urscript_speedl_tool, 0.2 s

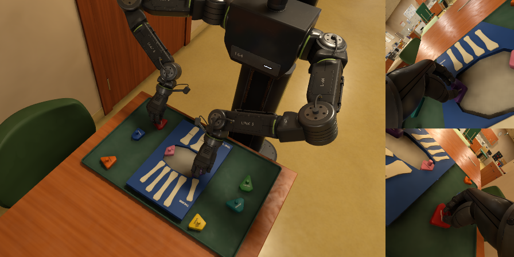R -76 916 772, 0 100 0, -54 0 -84, 4, tips 13 31 104, 20 48 105, 5 48 105, -8 34 54, -18 33 48. L 77 904 544, -4 100 -2, 45 3 89, 17, tips 13 -25 104, 20 -55 106, 5 -54 105, -9 -34 51, -18 -33 47. Base. Camera 948, 5 78 63, 100 -6 0

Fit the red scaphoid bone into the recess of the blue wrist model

speedl(in_tool([-0.003, 0.001, -0.009, 0.00, 0.00, 0.00]), a=5) # right
rq_move(255) # right
set_thumb([-0.005, -0.001, 0.001]) # right
set_index([0.000, -0.006, 0.001]) # right
set_middle([0.000, 0.000, 0.000]) # right
set_ring([0.000, 0.000, 0.000]) # right
set_little([0.002, 0.000, -0.008]) # right
speedl(in_tool([-0.007, -0.004, -0.047, 0.00, 0.00, 0.00]), a=5) # left
rq_move(198) # left
set_thumb([0.000, 0.000, 0.000]) # left
set_index([0.000, 0.006, 0.000]) # left
set_middle([0.000, 0.000, 0.000]) # left
set_ring([0.000, 0.000, 0.005]) # left
set_little([0.000, 0.000, 0.000]) # left
set_base([0.000, 0.000, 0.00])
